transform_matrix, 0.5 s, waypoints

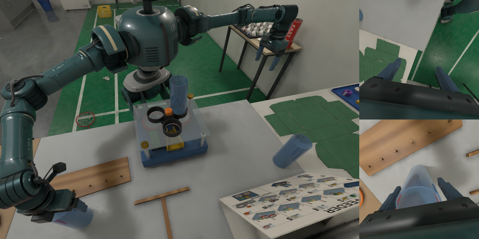R 419 -603 118, 0 0 -100, 55 84 0, 92. L 437 380 280, 0 0 -100, -95 30 0, 90. Base. Camera 730 -407 693, -50 42 -76, 64 77 1
right matrix: -0.837 0.547 -0.003 0.419 0.547 0.837 -0.001 -0.603 0.003 -0.002 -1.000 0.118; gripper: 0.092
left matrix: -0.298 -0.955 0.002 0.437 -0.955 0.298 0.000 0.380 0.000 -0.002 -1.000 0.280; gripper: 0.090
base: 0.000 0.000 0.000

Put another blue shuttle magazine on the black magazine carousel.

right matrix: -0.837 0.548 -0.003 0.417 0.548 0.837 -0.001 -0.603 0.002 -0.002 -1.000 0.119; gripper: 0.071
left matrix: -0.297 -0.955 0.002 0.436 -0.955 0.297 0.000 0.380 0.000 -0.002 -1.000 0.280
